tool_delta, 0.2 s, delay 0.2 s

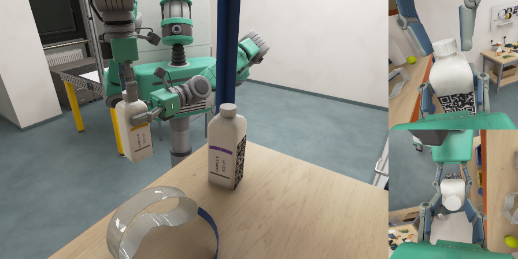R -163 233 599, 0 100 0, 43 0 -90, 48. L -170 293 593, -77 5 -63, -64 0 77, 56. Base. Camera 1765, -1 49 87, 100 2 0

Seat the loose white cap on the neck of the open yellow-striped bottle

R498500500500500401500 L500501501500500500491
